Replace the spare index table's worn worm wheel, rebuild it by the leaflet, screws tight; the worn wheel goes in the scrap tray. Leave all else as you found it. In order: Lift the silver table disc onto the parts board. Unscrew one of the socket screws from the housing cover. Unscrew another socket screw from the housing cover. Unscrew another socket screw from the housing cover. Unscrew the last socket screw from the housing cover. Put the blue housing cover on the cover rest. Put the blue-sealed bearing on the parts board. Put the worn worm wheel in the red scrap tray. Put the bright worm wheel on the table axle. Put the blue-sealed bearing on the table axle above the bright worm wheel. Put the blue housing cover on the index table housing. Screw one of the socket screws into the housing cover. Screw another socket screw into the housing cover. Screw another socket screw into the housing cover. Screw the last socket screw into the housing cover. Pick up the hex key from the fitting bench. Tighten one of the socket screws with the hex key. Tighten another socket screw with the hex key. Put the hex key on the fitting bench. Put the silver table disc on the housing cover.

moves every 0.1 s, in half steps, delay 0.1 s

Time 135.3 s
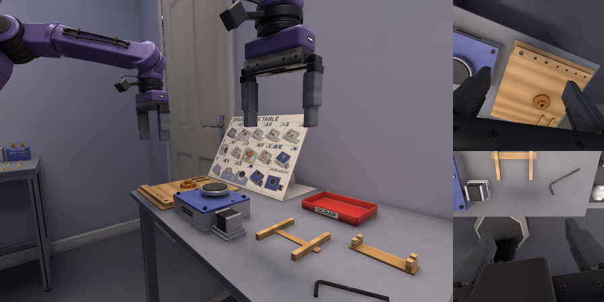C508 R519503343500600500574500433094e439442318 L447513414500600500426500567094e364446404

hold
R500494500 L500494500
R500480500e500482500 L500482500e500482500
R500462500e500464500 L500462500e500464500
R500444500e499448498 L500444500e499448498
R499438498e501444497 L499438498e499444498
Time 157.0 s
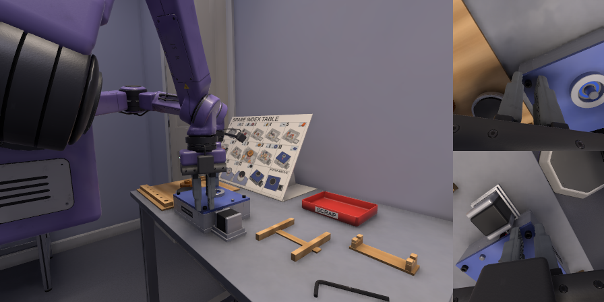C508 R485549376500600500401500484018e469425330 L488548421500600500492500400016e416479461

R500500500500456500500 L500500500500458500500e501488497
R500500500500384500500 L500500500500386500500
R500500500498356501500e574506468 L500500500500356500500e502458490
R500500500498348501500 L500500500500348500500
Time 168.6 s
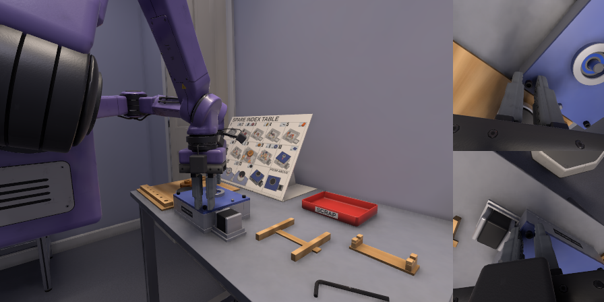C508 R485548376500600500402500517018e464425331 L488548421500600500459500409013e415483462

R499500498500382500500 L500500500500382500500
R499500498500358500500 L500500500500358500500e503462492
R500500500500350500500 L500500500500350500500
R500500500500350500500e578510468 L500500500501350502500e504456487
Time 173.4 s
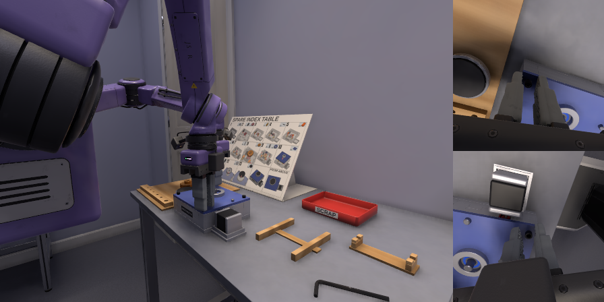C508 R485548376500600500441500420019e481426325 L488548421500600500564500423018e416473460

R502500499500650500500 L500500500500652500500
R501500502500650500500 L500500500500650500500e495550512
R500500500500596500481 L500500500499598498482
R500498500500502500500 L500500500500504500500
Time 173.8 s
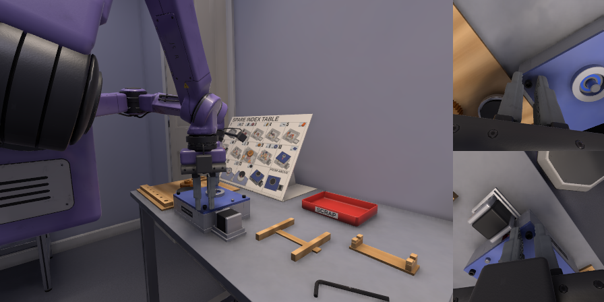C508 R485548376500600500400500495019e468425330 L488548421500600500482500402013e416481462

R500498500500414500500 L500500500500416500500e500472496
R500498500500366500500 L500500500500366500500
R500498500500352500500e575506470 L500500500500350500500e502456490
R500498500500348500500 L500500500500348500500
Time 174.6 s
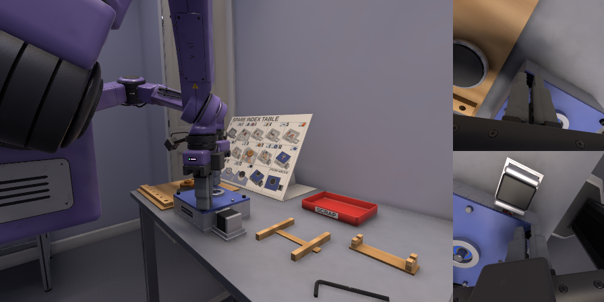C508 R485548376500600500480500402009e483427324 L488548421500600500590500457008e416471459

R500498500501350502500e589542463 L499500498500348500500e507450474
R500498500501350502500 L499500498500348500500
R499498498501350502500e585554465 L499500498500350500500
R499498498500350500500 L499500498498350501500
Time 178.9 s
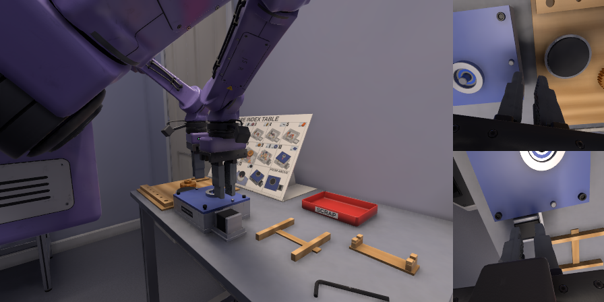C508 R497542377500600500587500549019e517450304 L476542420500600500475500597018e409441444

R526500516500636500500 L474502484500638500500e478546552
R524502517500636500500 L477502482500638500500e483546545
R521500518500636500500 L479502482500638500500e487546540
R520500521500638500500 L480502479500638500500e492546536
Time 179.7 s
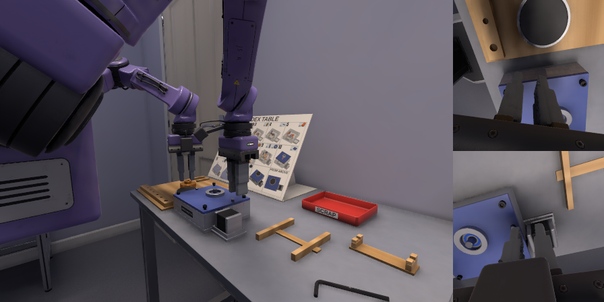C508 R505542383500600500544500410019e503436316 L468542414500600500598500519018e404457459

R514500527502636499500 L488500472500638500500e507542517
R512500528501638497500 L490500472500638500500e508542516
R510500528499638498500 L490502472500638500500e512546514
R509502529500636500500 L491504471499638498500
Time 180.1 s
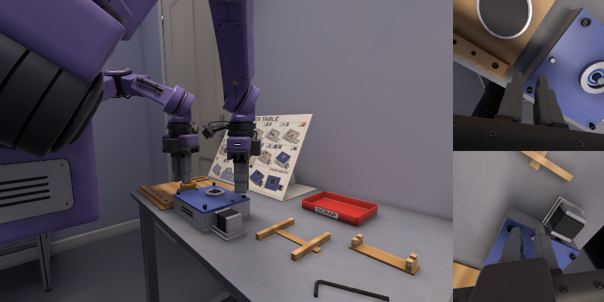C508 R507543387500600500466500406019e493432326 L466542409500600500581500442018e405464462

R507504530500636500500 L492504472499638498500
R505506527502628499500 L495506473500630500500e515542508
R503502519502592499500 L496504479500592500500
R503500510502548499500 L498502488500548500500
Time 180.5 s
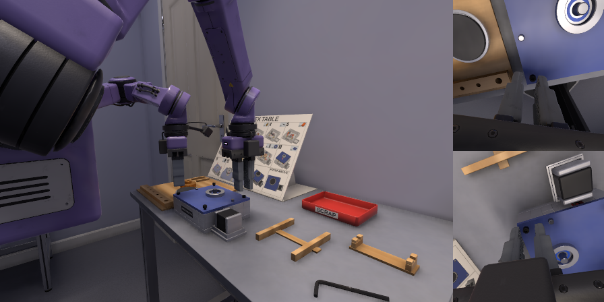C508 R508543392500600499409500459019e482432336 L464543405500600500514500401018e407471464

R501500502500516500500 L500500496
hold
L500500500500500500500
R500500500
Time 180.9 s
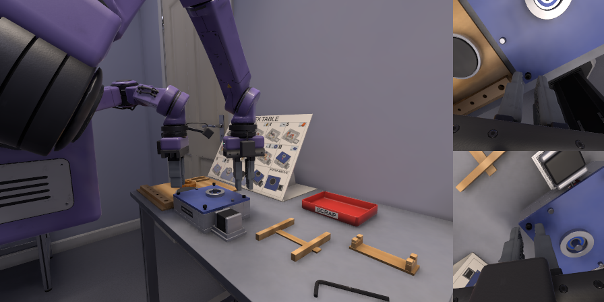C508 R508543393500600500402500480019e479432338 L464543403500600500493500400018e408473464

R500508500 L498508501
R500522500 L498522501
R500530500 L500532500
R501530502 L500530500
R501522502 L500522500
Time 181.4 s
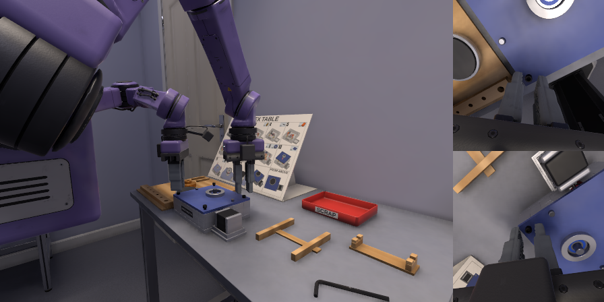C508 R508546393500600500402500480019e480433340 L464546403500600500493500400018e408475464

hold
hold
R499500498 L500500500
hold
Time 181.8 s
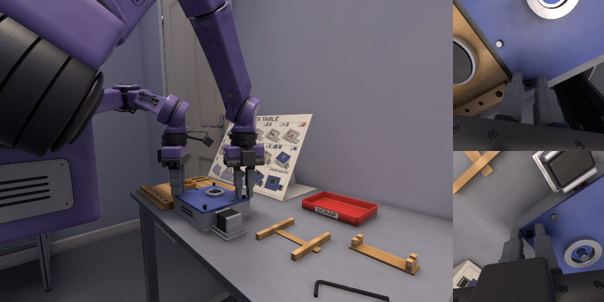C508 R509549394500600500402500479019e481435341 L464549403500600500493500400018e409476464

hold
R500500500500450500482 L500500500500452500482
R500500500500402500500e547504473 L500500500500402500500e501470493
R500500500500362500500 L502498499500362500500
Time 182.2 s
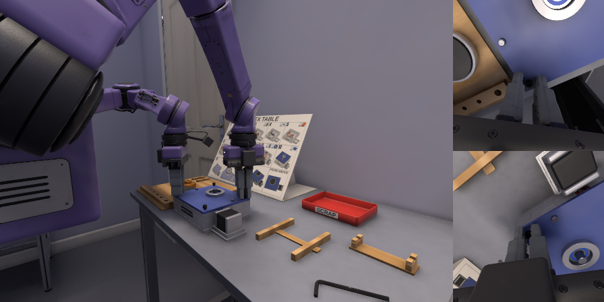C508 R508549393500600500406500467009e481435341 L464549403500600500506500400009e409476464

R500500500500352500500 L502498499500352500500e502454486
R500500500501350502500 L501498502500350500500
R500500500499350503500e574526457 L501498502500350500500e502450478
R500500500499350503500 L501498502500348500500
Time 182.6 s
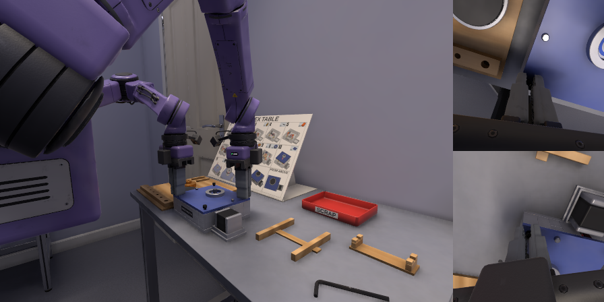C508 R508549393501600500464500407009e491436335 L464549403500600500579500439009e409468462

R500500500500350500500 L501498502501348502500e504446473
R500500500500350500500 L501498502501348502500
R498500501500350500500e567544460 L501498502501350502500e505444466
R498500501499350503500 L500498500500350500500
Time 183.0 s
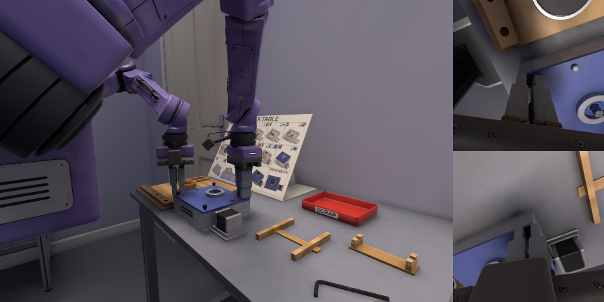C508 R508549393501600500549499413009e503441328 L464549403500600499597500523009e410459457

R498500501499350503500 L498498501500350500500e504440455
R498500501499350503500 L498498501500348500500e504440451
R500500500501350502500 L498498501501348502500
R500500500501350502500e544554472 L498498501501348502500e506440438
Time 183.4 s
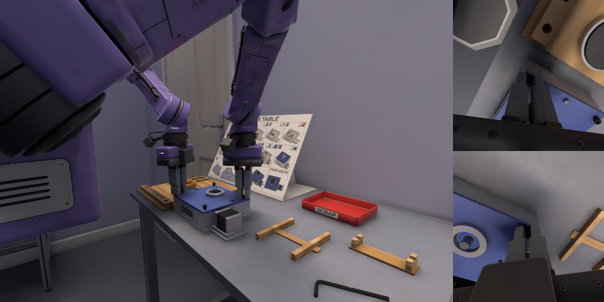C508 R508549393500600499599500483009e513450322 L464549403501600499544500590009e411449450

R500500500500350500500 L498498501501350502500
R500500500500350500500e535556477 L498498501501350502500e505444427
R500500500500350500500 L497498499501350502500
R500500500500350500500 L497498499501350502500e505452419
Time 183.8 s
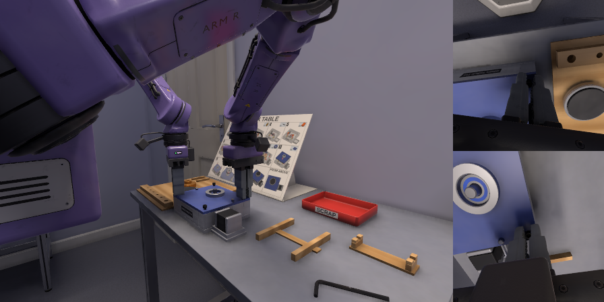C508 R508549393500600499576500565009e520459318 L464549403500600499458501591009e412439439

R500500500500350500500 L499498498503350501500
R500500500501350502500e523552484 L499498498502350499500e506462416
R500500500501348502500 L499498498500350500500
R500500500501348502500e519554488 L499498498500350500500
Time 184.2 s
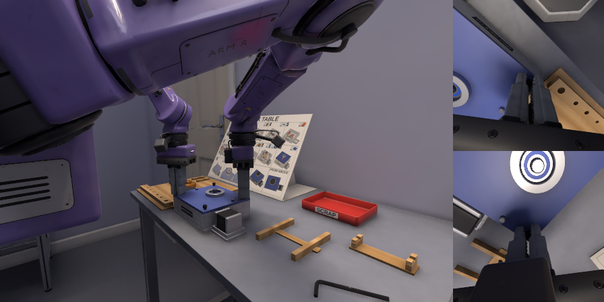C508 R508549393500600499497501600009e524467316 L464549403500600500403500525009e413431425

R500500500502348499500 L499498498500350500500
R500500500502350499500 L499498498500350500500
R500500500503366501500e510540493 L499498498502366499500e503490424
R500500500501448502500 L500500500502448499500
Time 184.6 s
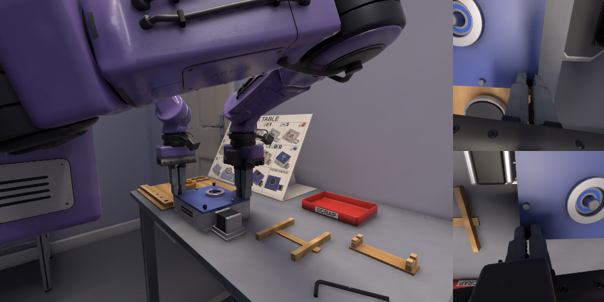C508 R508549393500600500421501561009e527475314 L464549403500600499419500441009e414427411

R500500500500542500510e498494501 L500500500502542499510
R500500500500616500500 L500500500500616500509
R498500501500644500500 L500500500500644500500
R498500501500650500500e487454509 L500498500500652500500e496520588
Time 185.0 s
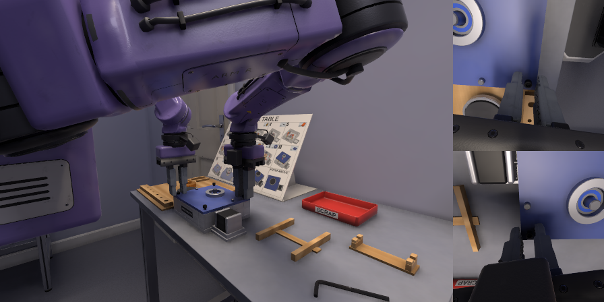C508 R509549393500600500435500576019e527476314 L464549403500600500409500458018e414427410

R498500501500650500500 L500498500500652500500
R500500500500650500500e483456511 L502500499500650500500
R500498500500652500500 L501500502500650500500
R500498500500652500500e478454514 L500500500500650500500e494546589
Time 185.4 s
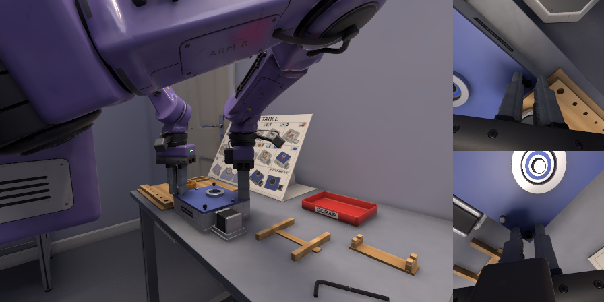C508 R508549394500600500517500598019e524467315 L464549403500600500410500544018e413431425

R500498500500652500500 L500500500500650500500
R500500500500650500500 L500500500500650500500e495556581
R500500500500650500500 L500500500500650500500
R500500500500650500500e465450520 L500500500500650500500e493562569
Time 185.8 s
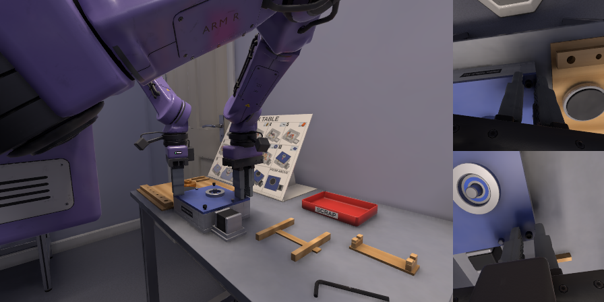C508 R508549394500600500587500549019e520459318 L464549403500600500478500598018e412439439

R500498500500650500500 L500500500500650500500
R500498500500650500500 L500500500500650500500e496562558
R500498500500650500500e454450528 L500500500500650500500
R500500500500652500500 L500500500499650498500
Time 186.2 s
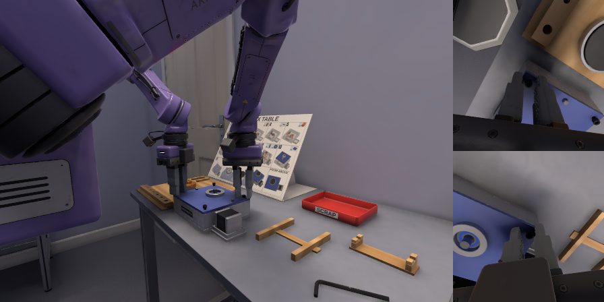C508 R508549394500600500593500463019e513450322 L464548403500600500562500579018e411449450

R500500500500652500500 L500502500499650498500e495558539
R500500500500650500500 L500500500499650498500
R500498500500650500500e439462534 L500500500502650499500e498558530
R500498500502650499500 L500500500502650499500
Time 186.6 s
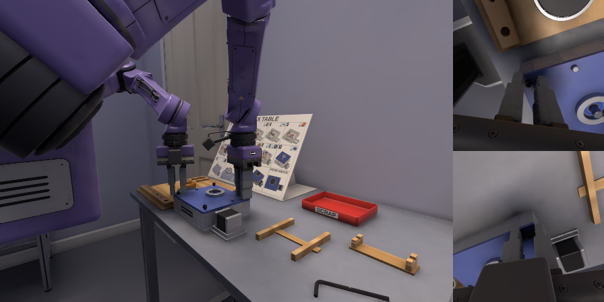C508 R508549394500600499530499405019e504442328 L464549403500600499600500503018e410459457

R500498500502650499500 L500500500500650500500e496558527
R502500499500650500500 L500500500500650500500
R500500500500650500500e435482536 L500500500500650500500e497554520
R500500500500650500500 L500500500500650500500
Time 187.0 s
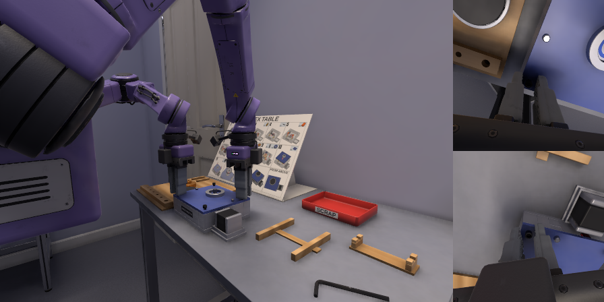C508 R508549393500600500445500416019e492436334 L464548403500600500565500424018e409468462

R500500500502634499482 L500500500500636500482
R500498500500552500500 L500500500500554500500e500518504
R500500500500456500500 L500500500499458498500
R499500498500384500500e556508469 L500500500500384500500e500466491
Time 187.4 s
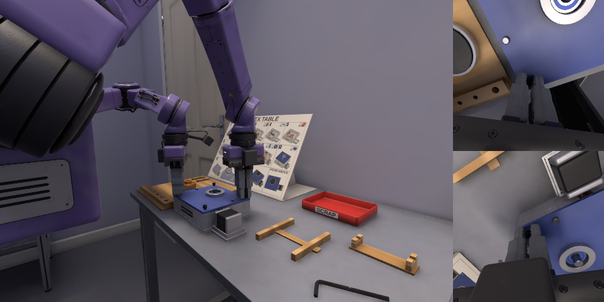C508 R508549394500600500407500463009e483435340 L464549403500600500510500401009e409475464

R499498498500356500500 L500500500500356500500
R500500500500350500500 L500500500500348500500e503448480
R500500500500348500500 L500500500500348500500
R500500500499350503500e574532457 L500500500500350500500e504448478
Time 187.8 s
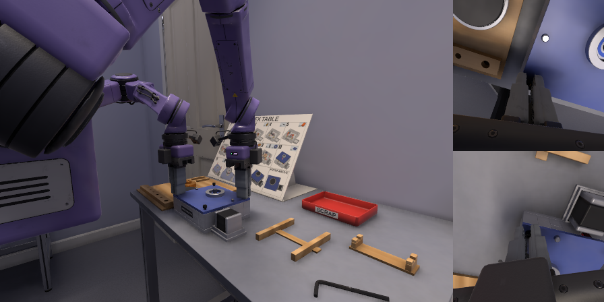C508 R508549394501600500464500407009e492436334 L464548403500600500579499439009e409468462

R500500500499350503500 L500500500501350502500
R500500500499350503500e573544458 L500500500501350502500e505448470
R500500500501350502500 L500500500501348502500
R501500502501350502500e563550461 L500500500500348500500e504446464
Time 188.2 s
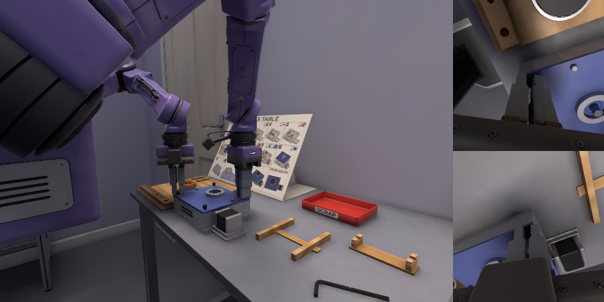C508 R508549393500600499549499413009e503442328 L464548403500600500597500523009e410459457

R501500502501350502500 L500500500500350500500
R501498502500350500500e553554468 L500500500500350500500e504444455
R501498502500350500500 L500500500500350500500
R499500503500350500500 L500500500500350500500e506442443
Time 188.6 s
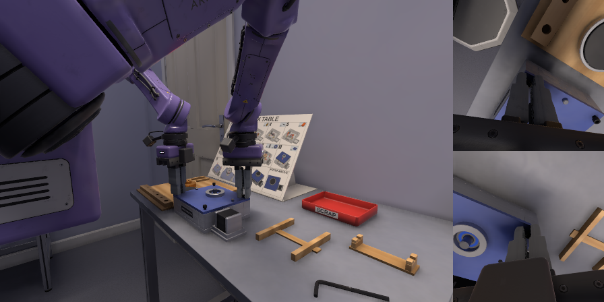C508 R508549393500600499599500483009e513450322 L464548403500600500544500590009e410449450

R499500503501350502500 L500500500500350500500
R498500501501350502500e535556477 L500500500500350500500e506444429
R498500501501350502500 L500500500500348500500
R498498501501350502500e528556481 L500500500500348500500e507452418
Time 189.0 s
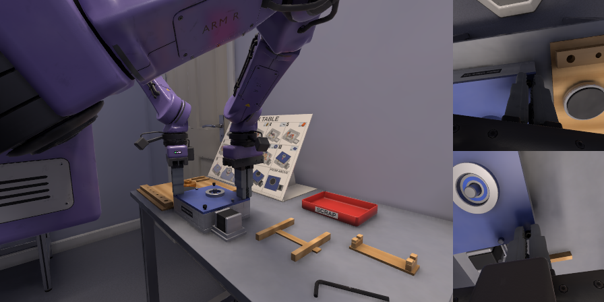C508 R509549393500600499576500565009e520459318 L464548403500600499458500591009e411439440

R498498501501348502500 L500500500500350500500
R498500501501348502500e522552486 L500500500503350501500e508462415
R498500501500348500500 L500500500503350501500
R498500501500350500500e517550489 L500500500503350501500
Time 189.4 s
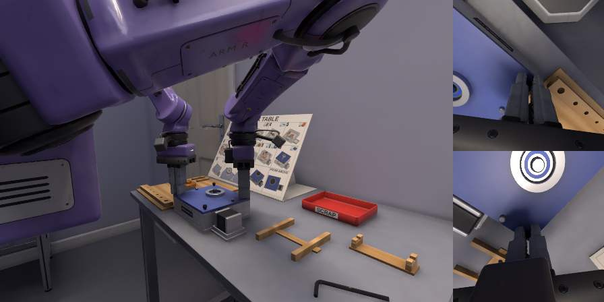C508 R509549393500600500497500600008e524468315 L464548403500600500403500525009e412431426

R498500501500350500500 L500500500500350500500
R498500501501350502500e513550491 L500500500500350500500
R498500501501358502500 L500500500502358499500
R500500500501398502500 L500500500502400499500
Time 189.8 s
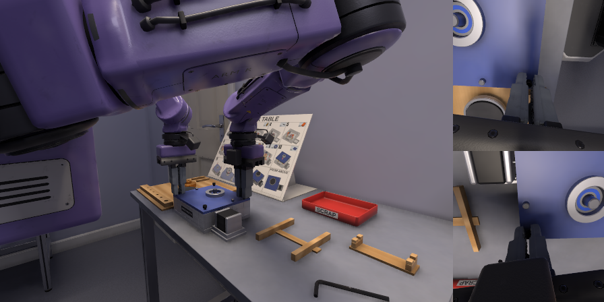C508 R509549394500600499421501561008e527475314 L464548403500600499420499440009e413427412

L500500500502446499500
R499500498500482500500
hold
hold
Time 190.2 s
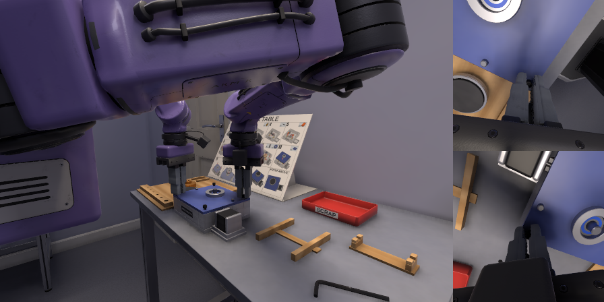C508 R508549394500600500405500531008e527479313 L464548403500600500444500417008e414426404

R499500498500548500510e498490501 L500500500500550500510e499504532
R499500498500598500500 L500500500500600500509
R499500498500638500500e492462506 L500500500500638500500e497512581
R499498503500650500500 L498500501500648500500
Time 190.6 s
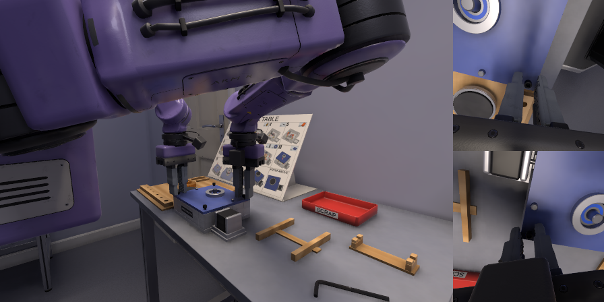C508 R508549393500600500420500560019e527478313 L464548403500600500420500440017e414426408

R499500503500652500500e488456511 L500500500500650500500e496522588
R500500500500650500500 L500500500500650500500
R499500498500650500500e483456511 L500500500500650500500e492534590
R502498499500650500500 L501500502500650500500
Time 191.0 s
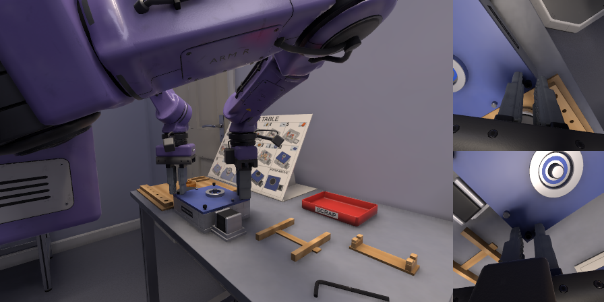C508 R508549394500600500496500600019e525470315 L464548403500600500403500524017e413430422

R500498500500652500500e478454514 L500500500500650500500e493546587
R500498500500652500500 L500500500500650500500
R500500500500650500500 L500500500499650498500e494556580
R500500500500650500500 L500500500500650500500
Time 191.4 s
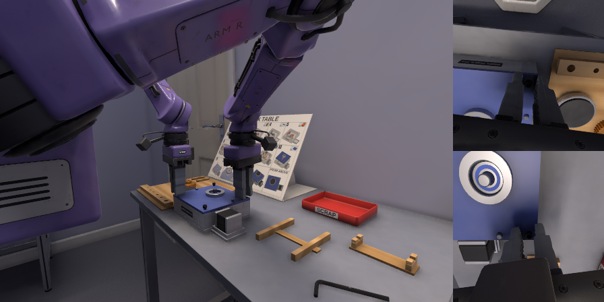C508 R508549394501600500575499566019e521462317 L464548403500600500457500590017e412437437

R500500500501650502500e466450522 L500500500500650500500e496562570
R500500500501650502500 L500500500500650500500
R500498500501650502500e460454523 L500500500500650500500e494564557
R500498500500650500500 L500500500500650500500
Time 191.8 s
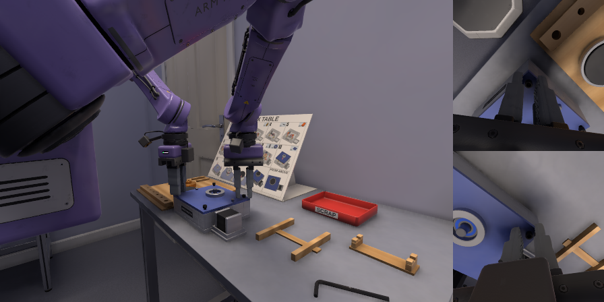C508 R508549394500600500599500485019e516452321 L464548403500600500543500590017e411447448

R500498500500652500500e449454531 L500500500500650500500e495562543
R500500500500652500500 L500500500500650500500
R500500500500650500500 L500500500500650500500e496560536
R500500500500650500500 L500500500499650498500
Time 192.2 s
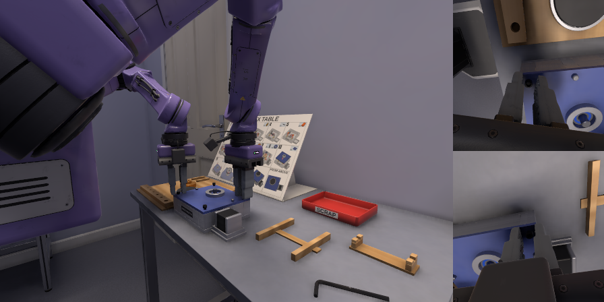C508 R508549394500600500550500413019e507444326 L464548403500600500597500524017e410457456

R500498500500650500500e438466537 L500502500499650498500
R500498500500650500500 L500502500500650500500
R500498500500650500500 L500500500500650500500e498554522
R502500499500650500500 L500500500500650500500
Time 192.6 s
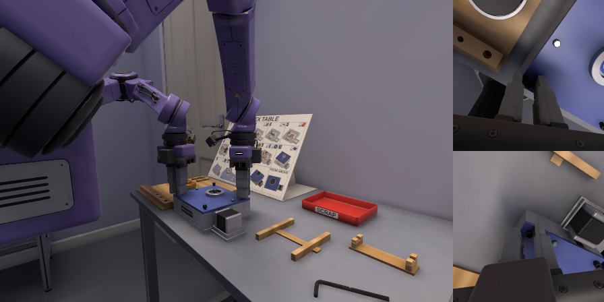C508 R508548394500600500465500406019e496438332 L464548403500600500580500441017e409466461

R502500499500650500500e435484536 L500500500500650500500e496556518
R500500500502634499482 L498500501500636500482
R500498500502552499500 L500500500500554500500
R500500500500458500500 L500500500500458500500e497486499
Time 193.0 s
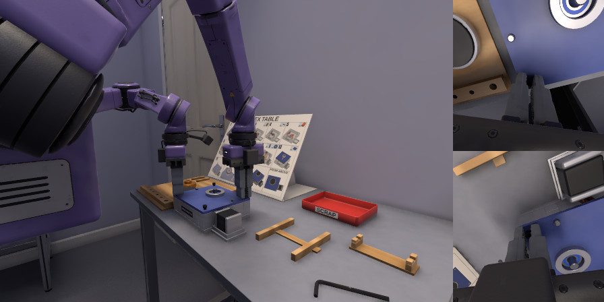C508 R508548394500600500407500463009e485435338 L464548403500600500510500400008e409475464

R499500498500384500500 L500500500500384500500
R499500498500356500500e569516460 L500502500500356500500e500454487
R500500500500348500500 L500502500500348500500
R500500500498350501500 L500502500500350500500e503450480
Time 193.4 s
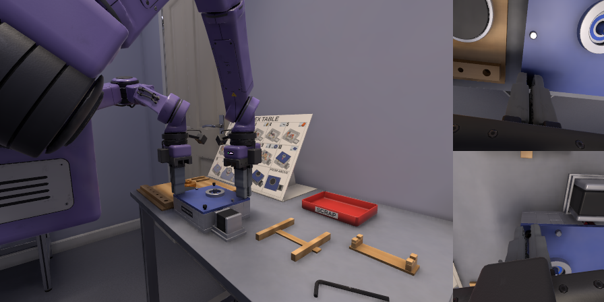C508 R508548394501600500444501417009e489436336 L464548403500600499564500423008e409471463

R500500500498350501500 L500502500501350502500
R500500500499350503500e573538458 L500502500501350502500e505450475
R500500500499350503500 L500502500501348502500
R500500500501350502500e568550458 L500502500500348500500e504446469
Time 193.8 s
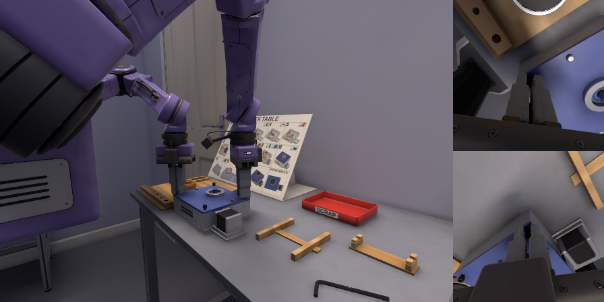C508 R508548393501600500529499404009e501440329 L464548403500600500600500501007e410462459

R500500500501350502500 L500502500500348500500
R500500500501350502500e558554465 L500502500500350500500e506444459
R500500500500350500500 L500502500500350500500
R500500500500350500500e546556472 L500502500500350500500e507444449
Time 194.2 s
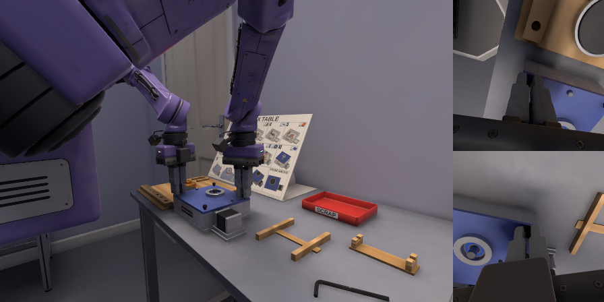C508 R508548393500600500592500461009e512448323 L464548403500600500563500578007e410452453

R498500501500350500500 L500502500500348500500
R498500501498348501500e540558477 L500502500500348500500e508444437
R498500501498348501500 L500502500500348500500
R498500501501350502500 L500502500500350500500e509448426
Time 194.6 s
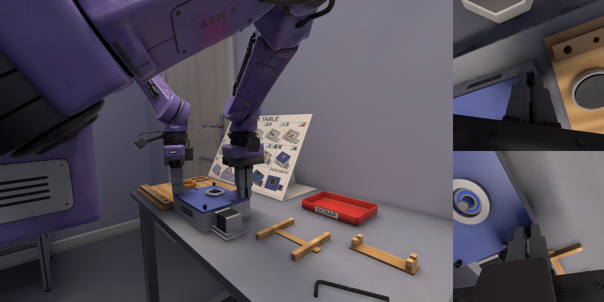C508 R508548393501600500588499547009e519457319 L464548403500600500479500598007e411442443

R498500501501350502500 L500502500500350500500
R498500501501350502500e523552484 L500502500500350500500
R498500501500348500500 L500502500500350500500
R498500501500350500500e519552488 L500502500500350500500e507466413
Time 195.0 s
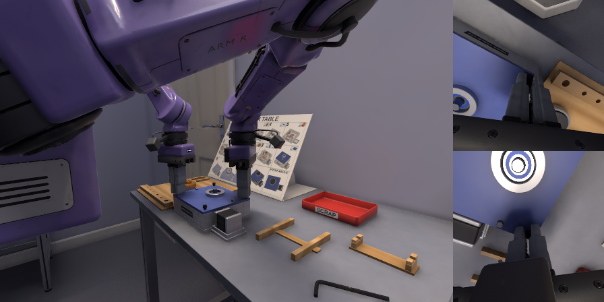C508 R509548393500600500519500598009e523466316 L464548403500600500411500546007e412433430

R498500501500350500500 L500502500500350500500
R498500501500350500500e515550490 L500502500500348500500
R498500501500348500500 L500502500501348502500
R498500501500364500500 L500502500501366502500e508488424
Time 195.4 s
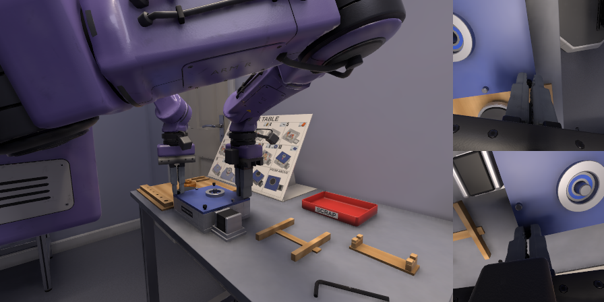C508 R509548394501600500436500577009e526474314 L464548403500600499409500460007e413428416

R500500500500448500500 L500502500503448501500
R500500500500542500510e498492501 L500502500502544499510e500504522
R500500500498616501500 L500502500502616499500
R500500500499644503500e490462507 L500502500500644500500e496518583
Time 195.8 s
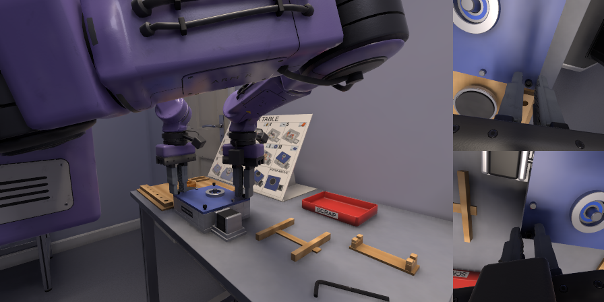C508 R508548393501600500420500561019e527477313 L464548403500600500420500440017e413426408

R500500500500650500500 L500500500500650500500
R497500499500650500500e486456507 L500500500500652500500
R497498499500650500500 L499500498500652500500
R500500500500652500500e481454512 L500500500500650500500e493542591
